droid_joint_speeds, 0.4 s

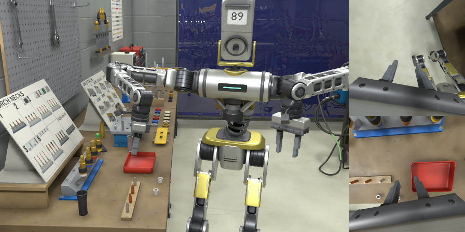R joints 116 73 -122 125 -97 85 116, 361 -334 113, 7 -17 -98, -91 -42 0, 37. L joints 127 54 -121 119 -72 80 30, 375 223 182, 0 0 -100, -46 -89 0, 47. Torso joints 376. Base. Camera 1493 156 618, -92 -27 -29, -28 96 1

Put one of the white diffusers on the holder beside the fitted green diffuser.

[-0.38, -0.61, 0.08, -0.16, 0.14, -0.46, -0.48, 0.66, 0.00, 0.00, 0.00, 0.00, 0.00, 0.00, 0.00, 0.57, 0.001, 0.000, 0.000, 0.000]
